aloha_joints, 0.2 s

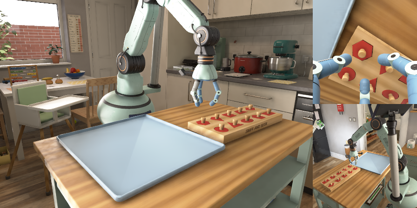R joints -4 18 105 -1 49 -85, 461 35 1001, 1 0 -100, -1 100 0, 48, tips 0 -32 146, 27 16 146, -28 16 146. Torso joints 280. Base. Camera 1022 -637 1224, -76 59 -26, 61 79 0
[-0.076, 0.317, 1.825, -0.014, 0.862, -1.492, 0.34, 0.000, -0.032, 0.146, 0.027, 0.016, 0.146, -0.028, 0.016, 0.146, 0.280, 0.000, 0.000, 0.000]

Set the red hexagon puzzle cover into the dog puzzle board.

[-0.096, 0.220, 1.833, -0.016, 0.955, -1.472, 0.45, 0.000, -0.038, 0.146, 0.033, 0.019, 0.146, -0.034, 0.019, 0.146, 0.280, 0.000, 0.000, 0.000]
